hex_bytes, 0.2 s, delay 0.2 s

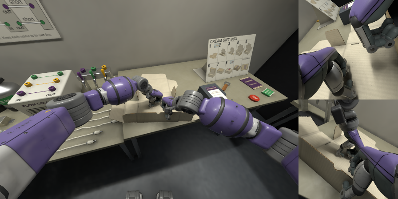R 82 473 306, -13 99 -7, -23 4 97, 4, tips 17 15 107, 19 33 78, 5 34 78, -9 31 73. L 48 526 395, 1 99 -16, -83 -9 -55, 0, tips 16 -18 106, 19 -32 79, 5 -34 78, -9 -31 73. Base. Head 0 50. Camera 522, 0 76 65, 100 0 0

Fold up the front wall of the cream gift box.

7907537909567DB831F8780080080080080080080080080080080080082F8177297F87EA7E0F8F800800800800800800800800800800800800800800800800800
